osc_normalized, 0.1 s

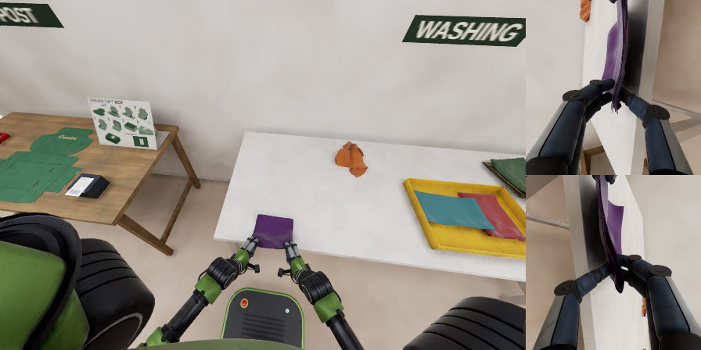R 357 -60 54, 84 38 -38, 41 1 91, 0, tips 0 -9 143, 12 9 145, -12 9 145. L 358 77 52, 85 -37 -38, -40 0 -92, 1, tips 0 11 147, 12 -6 148, -12 -8 148. Base. Head 8 52. Camera 104 10 861, 61 9 -79, 14 -99 0

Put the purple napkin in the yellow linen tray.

[0.022, 0.003, 0.048, 0.000, 0.000, 0.000, 1.00, 0.000, 0.000, 0.000, 0.000, -0.006, 0.003, 0.000, 0.000, 0.000, 0.018, 0.003, 0.044, 0.000, 0.000, 0.000, 1.00, 0.000, 0.000, 0.000, 0.000, 0.000, 0.000, 0.000, 0.000, 0.000, 0.000, 0.000, 0.000, 0.000, 0.000]
